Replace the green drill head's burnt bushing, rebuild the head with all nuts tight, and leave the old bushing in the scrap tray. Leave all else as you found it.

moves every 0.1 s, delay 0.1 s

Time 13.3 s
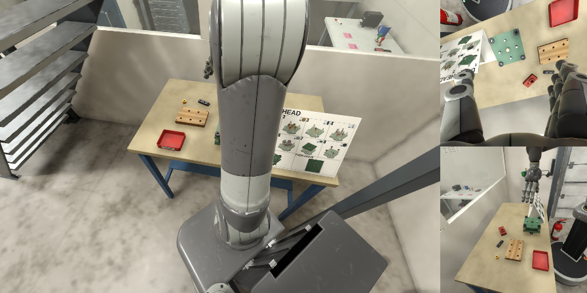C554 R508602409500600500415500552152t500408676i530590678m500590678r470590678e508524310 E464555

R507500500 B500500505
R506500500500501500500 B500500505
R505500500 B500500504
R504500500500501500500 B500500503
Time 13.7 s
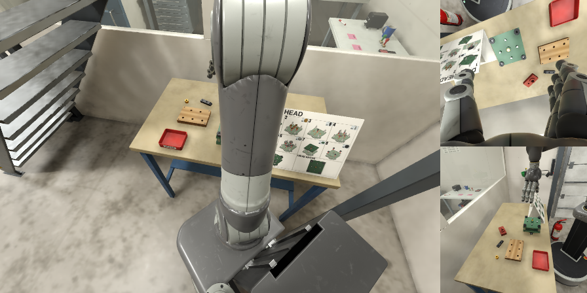C554 R511602409500600500416500554152t500408676i530590678m500590678r470590678e509524311 E464555

R504500500 B500500502
R503500501500501500500 B500500502
hold
R495500499500499499500 B500500499
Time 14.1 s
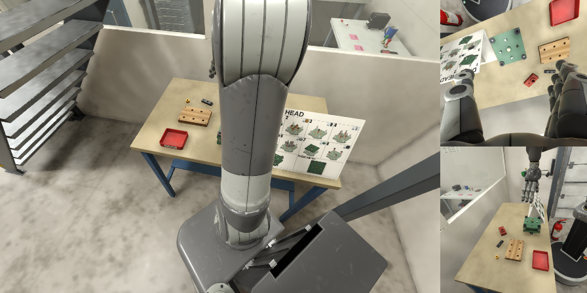C554 R512602409499600500417500555152t500408676i530590678m500590678r470590678e509524311 E464555

R495500498 B501500496
R497500497500499500500 B503500493
R499500497 B504500490
R498500496500499500500 B505500488
